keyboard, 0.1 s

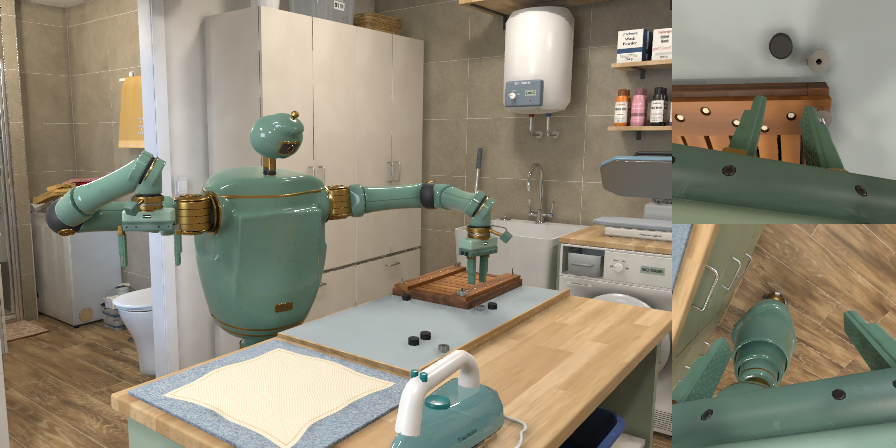R -430 285 1387, 0 100 0, -100 0 -10, 110. L 402 406 1700, 0 100 1, -82 0 -57, 35. Base. Camera 497, 0 14 99, 100 0 0

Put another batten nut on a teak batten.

L> f10 s14 q7
